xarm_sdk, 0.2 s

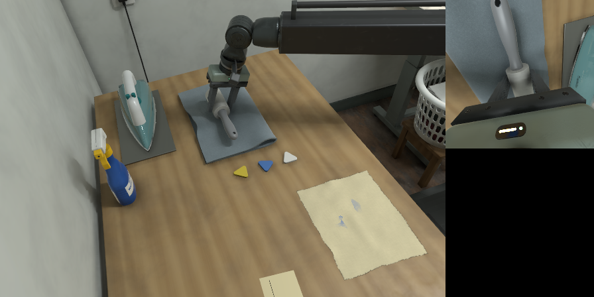R 904 -445 49, 27 -13 -95, 96 -1 28, 51. Camera 1074 332 709, -14 -67 -73, -95 30 -10
arm.set_servo_cartesian([904.0, -445.4, 48.9, 163.9, 7.0, 87.6])
arm.set_gripper_position(393)

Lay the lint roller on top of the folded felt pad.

arm.set_servo_cartesian([904.1, -445.4, 42.0, 163.8, 7.0, 87.6])
arm.set_gripper_position(348)
